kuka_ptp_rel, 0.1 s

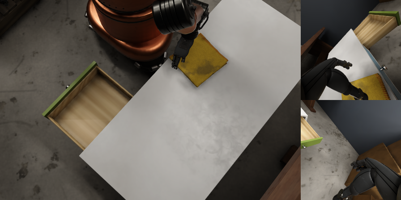R joints -9 47 -19 134 4 -37 -10, 427 -168 709, -1 0 -100, 100 0 -1, 81, tips 13 -10 103, 18 89 104, 3 90 105, -11 90 102. L joints 47 78 -38 123 -37 -80 0, 163 409 526, 0 1 -100, -95 -30 0, 79, tips 12 7 104, 20 -84 106, 6 -85 105, -9 -34 56. Torso joints 13. Camera 595 685 1678, -18 -20 -96, -66 75 -3

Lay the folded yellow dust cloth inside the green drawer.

L: PTP_REL {A1 3.02, A2 1.24, A3 -1.32, A4 -2.85, A5 -2.27, A6 -0.61, A7 0.68}
L: GRIP(79.2)
